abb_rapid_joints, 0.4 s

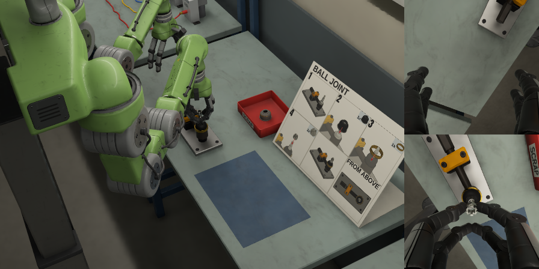R joints -49 11 63 29 134 129 -153, 417 189 134, 0 0 -100, 91 -40 0, 11, tips 19 -13 146, 18 14 146, -18 5 145, -18 -5 145. L joints 38 -4 77 40 60 -148 47, 442 480 181, 0 0 -100, -91 -42 0, 126, tips 18 74 146, 18 -74 146, -18 -74 147, -18 74 147. Torso joints 803. Base. Camera -70 -1061 1260, 27 69 -67, 90 -43 -8
T_ROB_R: MoveAbsJ [-48.9,10.9,63.1,29.3,133.8,128.8,-153.4], vmax, fine, tool0;
T_ROB_R: g_MoveTo 11.0;
T_ROB_R: Set_thumb [19.0,-13.2,145.7];
T_ROB_R: Set_index [18.4,13.8,146.1];
T_ROB_R: Set_middle [-18.4,5.2,145.0];
T_ROB_R: Set_ring [-18.4,-5.0,145.0];
T_ROB_L: MoveAbsJ [37.9,-3.6,77.1,39.6,60.5,-148.3,47.3], vmax, fine, tool0;
T_ROB_L: g_MoveTo 126.1;
T_ROB_L: Set_thumb [18.0,74.1,146.5];
T_ROB_L: Set_index [18.4,-74.3,146.5];
T_ROB_L: Set_middle [-18.4,-73.8,146.8];
T_ROB_L: Set_ring [-18.4,73.8,146.6];
Set_torso [802.7];
Set_base [0.0,0.0,0.0];

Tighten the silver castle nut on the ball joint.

T_ROB_R: MoveAbsJ [-48.8,10.8,62.6,29.5,134.1,128.2,-153.2], vmax, fine, tool0;
T_ROB_R: g_MoveTo 0.0;
T_ROB_R: Set_thumb [19.0,1.8,138.7];
T_ROB_R: Set_index [17.4,-10.2,134.1];
T_ROB_R: Set_middle [-18.4,-16.8,132.9];
T_ROB_R: Set_ring [-18.4,15.3,133.4];
T_ROB_L: Set_thumb [18.1,74.0,146.5];
T_ROB_L: Set_index [18.4,-73.8,146.6];
T_ROB_L: Set_middle [-18.4,-73.1,146.9];
T_ROB_L: Set_ring [-18.4,73.7,146.7];
Set_base [0.1,0.0,0.0];
